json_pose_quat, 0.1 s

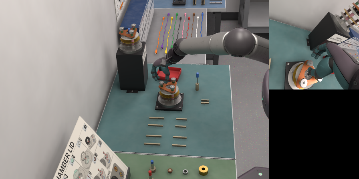R 608 -51 139, 0 0 -100, 88 -47 0, 37, tips 15 21 124, 23 72 125, 6 72 125, -10 40 66, -21 39 60. Base. Camera 308 1378 1180, 23 -77 -60, -97 -23 -8
{"arm": {"position": [0.608, -0.051, 0.139], "rotation": [0.001, 0.857, 0.516, 0.001], "gripper": 0.037, "thumb": [0.015, 0.021, 0.124], "index": [0.023, 0.072, 0.125], "middle": [0.006, 0.072, 0.125], "ring": [-0.010, 0.040, 0.066], "little": [-0.021, 0.039, 0.060]}, "base": [0.000, 0.000, 0.000]}

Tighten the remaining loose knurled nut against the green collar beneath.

{"arm": {"position": [0.605, -0.050, 0.146], "rotation": [0.001, 0.803, 0.596, 0.000], "middle": [0.006, 0.073, 0.125]}}
